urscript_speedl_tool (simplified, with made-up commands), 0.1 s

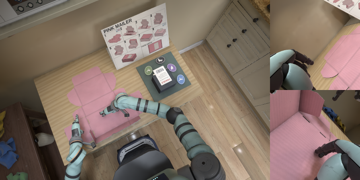R -162 1057 143, -3 100 0, -95 -3 -30, 81, tips 13 -10 102, 18 89 104, 4 90 105. L -312 943 64, -12 93 36, 30 38 -88, 61, tips 13 10 103, 13 -89 104, 5 -37 62. Base. Camera 1940, 0 96 27, 100 0 0

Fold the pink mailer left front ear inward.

right: speedl(in_tool([0.000, 0.000, 0.000, 0.00, 0.00, 0.00]), a=5)
right: rq_move(29)
right: set_thumb([0.000, 0.000, 0.000])
right: set_index([0.000, 0.000, 0.000])
right: set_middle([0.000, 0.000, 0.000])
left: speedl(in_tool([0.000, 0.000, 0.000, 0.00, 0.00, 0.00]), a=5)
left: rq_move(61)
left: set_thumb([0.000, 0.000, 0.000])
left: set_index([0.000, 0.000, 0.000])
left: set_middle([0.000, 0.000, 0.000])
set_base([0.000, 0.000, 0.00])
